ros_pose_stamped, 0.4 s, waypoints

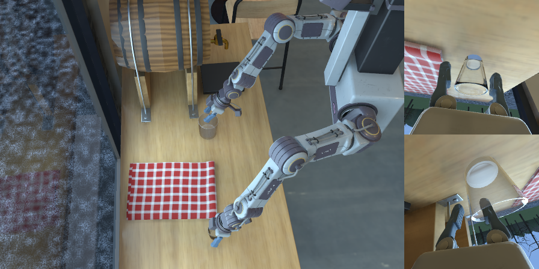R 512 -11 75, 49 10 -86, -7 99 8, 30. L 453 450 37, 33 2 -94, -7 100 0, 72. Base. Camera 463 888 1391, 4 -52 -85, -100 -8 0
right_pose: {position: {x: 0.5125, y: -0.0112, z: 0.0747}, orientation: {x: -0.023, y: 0.965, z: 0.047, w: 0.257}}
right_gripper: {position: 0.0300}
left_pose: {position: {x: 0.4532, y: 0.4503, z: 0.0368}, orientation: {x: -0.036, y: 0.985, z: 0.005, w: 0.167}}
left_gripper: {position: 0.0720}
base: {forward: 0.0000, left: 0.0000, turn_left: 0.000}

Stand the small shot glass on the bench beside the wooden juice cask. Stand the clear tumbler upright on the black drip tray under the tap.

right_pose: {position: {x: 0.5126, y: -0.0111, z: 0.0748}, orientation: {x: -0.023, y: 0.965, z: 0.048, w: 0.258}}
right_gripper: {position: 0.0007}
left_pose: {position: {x: 0.4531, y: 0.4501, z: 0.0362}, orientation: {x: -0.036, y: 0.985, z: 0.005, w: 0.166}}
left_gripper: {position: 0.0400}
base: {forward: 0.0001, left: 0.0000, turn_left: 0.000}
